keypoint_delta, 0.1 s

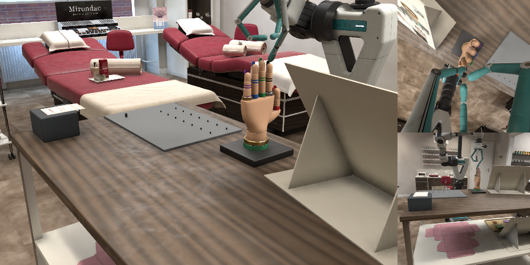R 177 172 1060, 0 100 0, -57 0 82, 8, tips 0 0 200, 13 8 146, -14 8 146. Base. Camera 1285, -1 33 94, 100 2 0

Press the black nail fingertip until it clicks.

R500501500503500496498500503t500500500i500500500m500500500
